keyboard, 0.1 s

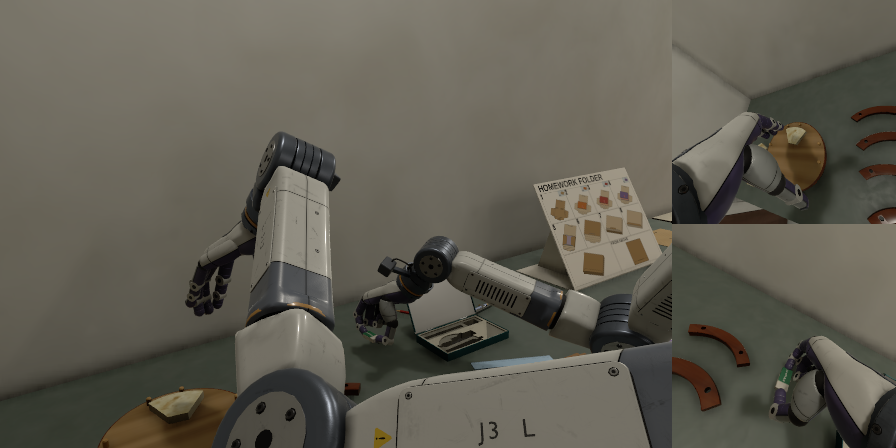R 48 484 894, -25 95 -18, -59 0 81, 18, tips 17 23 106, 17 68 108, 6 44 69, -10 41 61, -21 40 55. L -132 279 614, 0 100 0, 87 0 -49, 96, tips 15 12 123, 21 -106 124, 4 -106 125, -13 -107 122, -28 -104 102. Base. Camera 1296, -1 26 97, 100 4 0

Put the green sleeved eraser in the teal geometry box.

R> d10 r8 w5 e4 x2
